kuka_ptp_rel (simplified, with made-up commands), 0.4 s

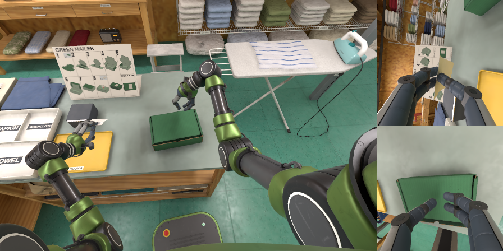R joints -1 29 78 55 -100 104, 637 -91 159, 0 24 -97, 1 -97 -24, 12, tips 0 -15 145, 12 14 146, -12 14 146. L joints 29 2 108 30 -89 -45, 597 319 180, 88 -40 -25, -27 2 -96, 0, tips 0 3 143, 12 -8 146, -12 -8 147. Torso joints 718. Base. Camera 102 -13 850, 52 -11 -85, -20 -98 0

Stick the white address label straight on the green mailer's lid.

R: PTP_REL {A1 -0.01, A2 0.03, A3 -0.07, A4 -0.01, A5 0.02, A6 -0.02}
R: GRIP(12.9)
L: PTP_REL {A1 -14.89, A2 -7.08, A3 8.22, A4 -6.97, A5 4.78, A6 14.78}
L: GRIP(0.2)
